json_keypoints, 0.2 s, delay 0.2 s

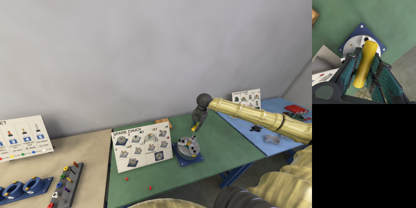R 504 -512 264, 0 0 -100, -95 -33 0, 20. Base. Camera 131 -36 834, 76 -33 -57, -40 -92 0
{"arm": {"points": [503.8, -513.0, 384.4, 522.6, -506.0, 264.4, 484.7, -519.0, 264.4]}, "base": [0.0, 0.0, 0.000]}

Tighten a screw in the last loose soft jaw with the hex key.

{"arm": {"points": [501.7, -513.6, 384.8, 505.2, -504.0, 264.9, 497.3, -522.3, 264.8]}, "base": [-0.1, 0.0, 0.000]}
